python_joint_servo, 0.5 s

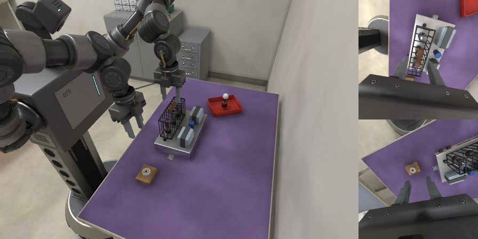R joints 144 11 -111 122 -56 34 -148, 403 -82 204, 12 -2 -99, 18 98 0, 40. L joints 136 19 -111 114 -67 37 93, 445 131 196, 0 0 -100, 100 -3 0, 49. Torso joints 579. Camera 722 -500 700, -27 69 -67, 94 34 -3
right.servo_j([2.510, 0.199, -1.944, 2.130, -0.985, 0.587, -2.582])
right.gripper.move(0.040)
left.servo_j([2.366, 0.328, -1.941, 1.984, -1.172, 0.644, 1.620])
left.gripper.move(0.049)
torso.move(0.579)

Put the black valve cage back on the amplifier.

right.servo_j([2.508, 0.200, -1.945, 2.131, -0.985, 0.585, -2.583])
left.servo_j([2.497, 0.412, -1.968, 1.978, -1.238, 0.770, 1.500])
